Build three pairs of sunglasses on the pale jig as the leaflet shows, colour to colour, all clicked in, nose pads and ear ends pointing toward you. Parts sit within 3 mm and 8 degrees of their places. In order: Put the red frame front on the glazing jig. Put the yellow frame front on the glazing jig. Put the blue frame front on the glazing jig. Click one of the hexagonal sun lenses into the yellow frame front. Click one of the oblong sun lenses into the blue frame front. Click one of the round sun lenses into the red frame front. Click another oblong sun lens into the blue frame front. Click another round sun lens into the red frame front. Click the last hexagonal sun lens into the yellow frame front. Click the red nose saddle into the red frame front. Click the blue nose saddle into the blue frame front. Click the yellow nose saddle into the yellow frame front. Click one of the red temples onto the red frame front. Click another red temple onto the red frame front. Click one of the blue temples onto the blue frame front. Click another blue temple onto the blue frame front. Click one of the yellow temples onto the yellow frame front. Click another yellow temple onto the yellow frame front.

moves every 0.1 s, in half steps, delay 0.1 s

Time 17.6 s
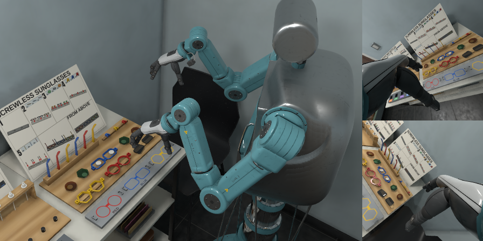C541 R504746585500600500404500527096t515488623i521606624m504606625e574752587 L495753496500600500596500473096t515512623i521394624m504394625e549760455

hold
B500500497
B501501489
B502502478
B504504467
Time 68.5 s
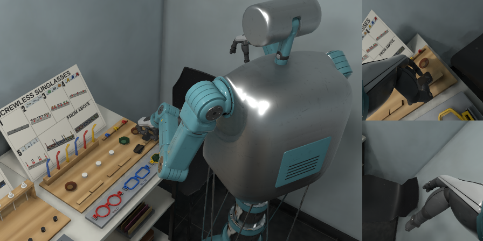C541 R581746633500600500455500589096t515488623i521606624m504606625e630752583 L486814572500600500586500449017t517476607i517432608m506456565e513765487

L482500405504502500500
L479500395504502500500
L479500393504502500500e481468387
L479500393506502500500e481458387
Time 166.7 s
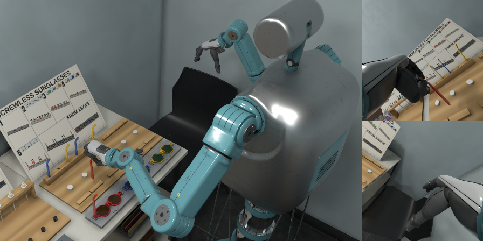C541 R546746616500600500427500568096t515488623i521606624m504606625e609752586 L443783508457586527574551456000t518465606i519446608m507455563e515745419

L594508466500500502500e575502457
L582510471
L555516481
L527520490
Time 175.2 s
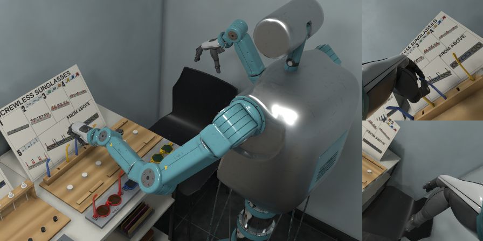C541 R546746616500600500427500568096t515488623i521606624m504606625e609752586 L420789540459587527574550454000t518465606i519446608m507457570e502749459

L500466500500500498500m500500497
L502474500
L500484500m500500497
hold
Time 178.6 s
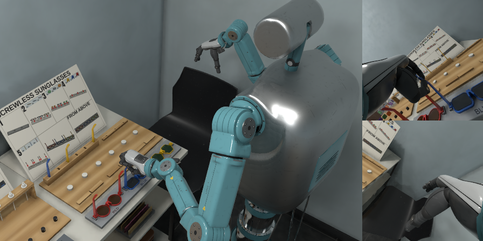C541 R546746616500600500427500568096t515488623i521606624m504606625e609752586 L472789506455585527574553458000t518465606i519447608m507456563e539753415

hold
L500504500
L500506500
L500506500
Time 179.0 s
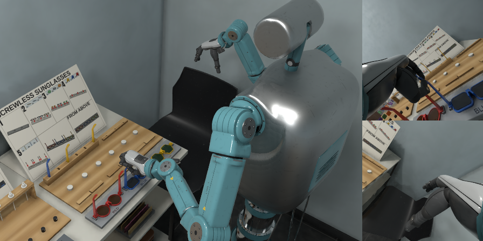C541 R546746616500600500427500568096t515488623i521606624m504606625e609752586 L472790506455585527574553458000t518464605i519447608m507456563e539753415

L500508500
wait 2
Lt501497500i501505497
hold
Lt501498500i501504498
Lt500499500i500501500
Lt500500499i500499500
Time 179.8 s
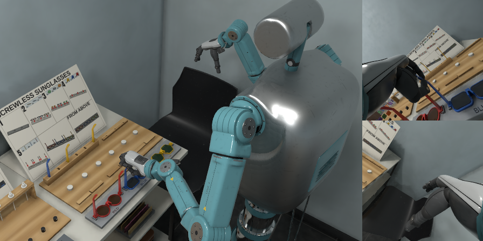C541 R546746616500600500427500568096t515488623i521606624m504606625e609752586 L472791506455585527574553458000t518464605i519446608m507456563e539753416

L500502500t500502500
Lt500503501i500498500
Lt500504501i500498500
Lt500506501i499493500m500500502
Li499492500m500501506
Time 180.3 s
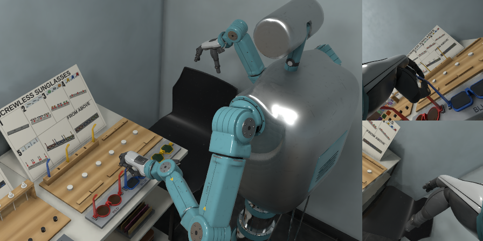C541 R546746616500600500427500568096t515488623i521606624m504606625e609752586 L472791506455585527574553458002t518467606i519444608m507456563e539753416

Lt500502500m500502507
Li499497500m499501507
Lm499500505
L506490498
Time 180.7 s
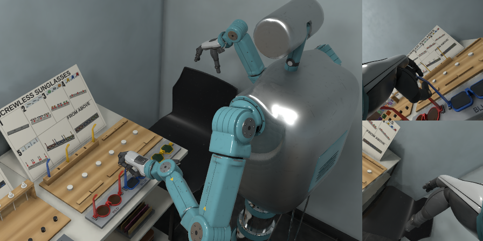C541 R546746616500600500427500568096t515488623i521606624m504606625e609752586 L472791506455585527574553458009t518471606i518436608m506457571e539753416

L512476493m500499502
L519452487
L517436485500500498500
L480442493e453472481
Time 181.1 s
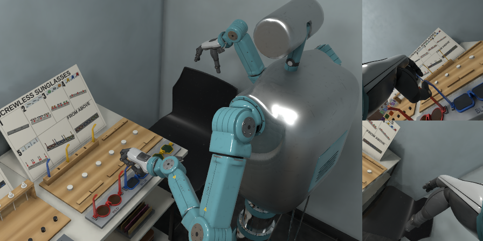C541 R546746616500600500427500568096t515488623i521606624m504606625e609752586 L475783504455585527574553458010t518471606i518435608m506456574e539751413

L434460502
L404480506500502500500
L396492506500502498500
L394498507498502498500
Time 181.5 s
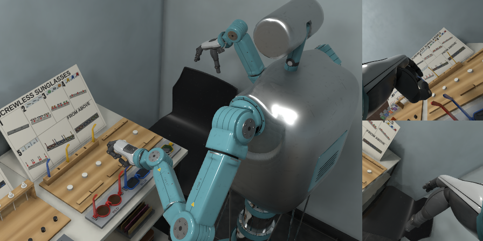C541 R545746616500600500427500568096t515488623i521606624m504606625e609752586 L460776505456586528574552458010t518471606i518435608m506456574e527746411

L394498507
L392500507500502500500e433474526
L394500507500502500500
L394500507500502498500
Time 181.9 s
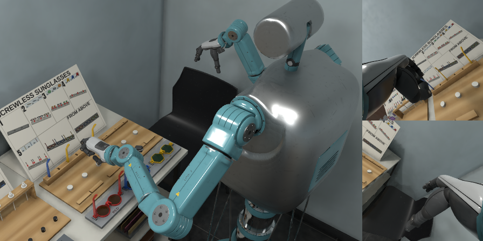C541 R546746616500600500427500569096t515488623i521606624m504606625e609752586 L437776506457586527574551456010t518471606i518435608m506456574e512741417

L394500507
L394500507500502500500
L398504508498502500500
L418522507498502500500
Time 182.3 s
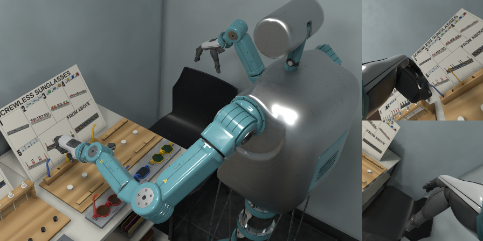C541 R546746616500600500427500569096t515488623i521606624m504606625e609752586 L418776507458587528574550456010t518471606i518435608m506456574e500736426

L442540506
L468546506500502500500
L486536507
L496522502
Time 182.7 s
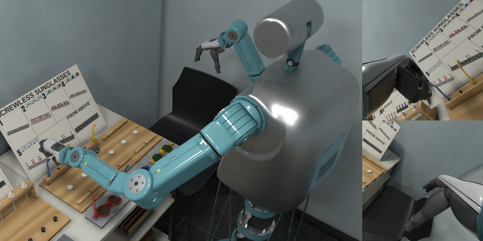C541 R546746616500600500427500568096t515488623i521606624m504606625e609752586 L404784508459587528574549454010t518471606i518435608m506456574e493735436

hold
hold
hold
L492516506
L485532511500498500500
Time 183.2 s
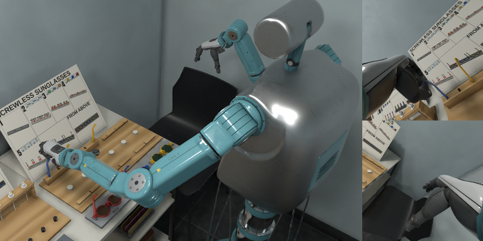C541 R546746616500600500427500568096t515488623i521606624m504606625e609752586 L404785508459587528574550454010t518471606i518435608m506456574e493736438

L485534511
L491524509500498500500
L496510504
hold
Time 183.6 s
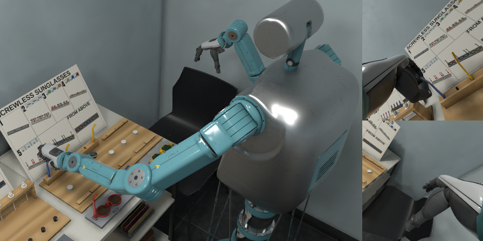C541 R546746616500600500427500568096t515488623i521606624m504606625e609752586 L401791510459587527574549455010t518471606i518435608m506456574e493738445

hold
L500502500
hold
Lt500498501i500503500
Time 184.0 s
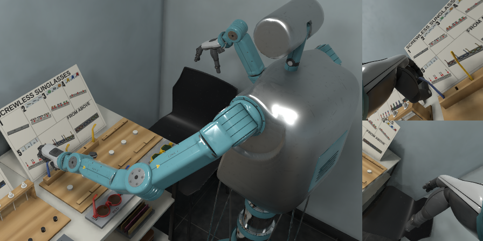C541 R546746616500600500427500568096t515488623i521606624m504606625e609752586 L401792510458587527575550455010t518471606i518435608m506456574e493739446

Lt500495501i501506500
L498500500
Lt500497500i501506500
Lt500498500i501506500
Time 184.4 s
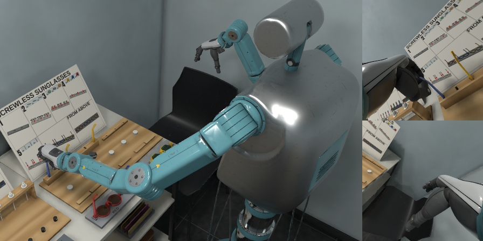C541 R546746616500600500427500568096t515488623i521606624m504606625e609752586 L400792510458587527575550455003t518467607i518441608m506456574e493738446

Li501506499
Lt500498499i501506499
Lt500501499i500501499
Lt500498498i500502498m500500499
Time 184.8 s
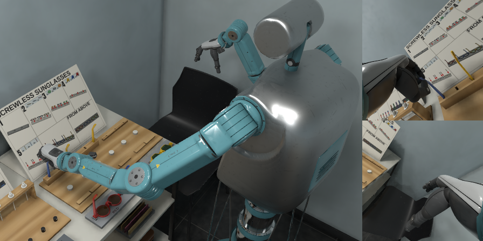C541 R546746616500600500427500568096t515488623i521606624m504606625e609752586 L400792511458587527575550455000t518466607i519446608m506456574e493738446

Lt500496498i500503498m500500497
L500498500
L500488500t501496498i501504498m500500497
L502476498m500500497
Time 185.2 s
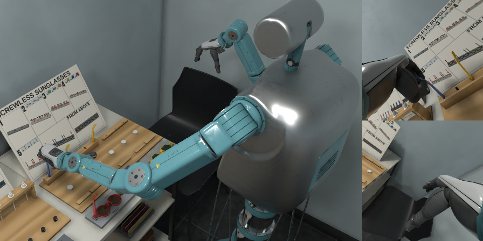C541 R546746616500600500427500568096t515488623i521606624m504606625e609752586 L400791511458587527575550455000t517465606i519447608m506456571e493738446

L502468498m500500497
L500464498m500500497
L500466500
L502472500m500500497
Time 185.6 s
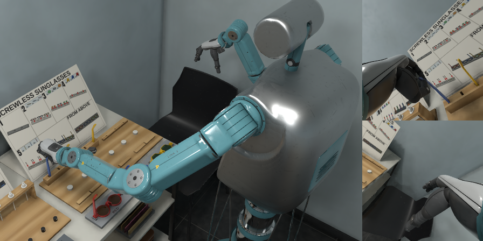C541 R546746616500600500427500568096t515488623i521606624m504606625e609752586 L401785510458587527574550455000t518465606i520447608m506456568e492736442

hold
L500496500t500496499i500504498m500500497
hold
hold
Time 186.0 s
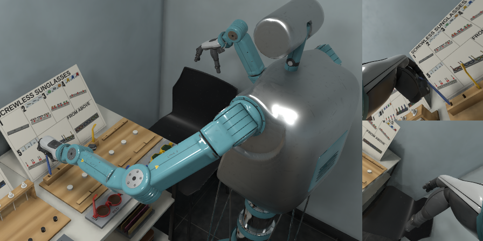C541 R546746616500600500427500568096t515488623i521606624m504606625e609752586 L401782510459587527575550455000t518465606i519447608m506456564e491735440

L524500506m500499499
L551502515
L581504521500498500500e540536469
L600504526
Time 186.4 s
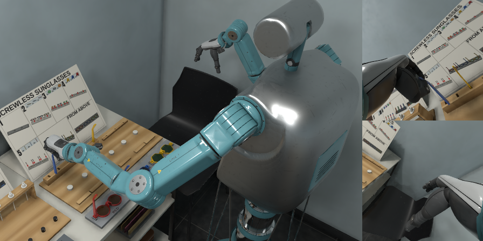C541 R546746616500600500427500568096t515488623i521606624m504606625e609752586 L408782512459587527575549455000t518465606i519447608m506455563e494737438

L610502527500498500500
L610502529500498500500
L610504529500498500500
L612504529500498500500
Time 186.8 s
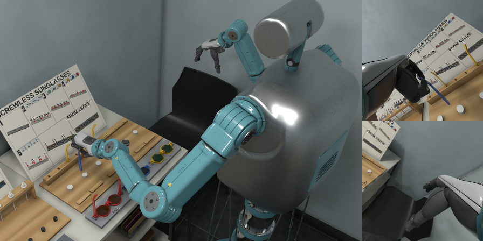C541 R546746616500600500427500568096t515488623i521606624m504606625e609752586 L431782518458587526575550457000t518465606i519447608m506455563e505746432

L612502529500498502500
L610504529500498502500e559538506
L610504529500498500500e559536510
L612504529500498500500e563534516
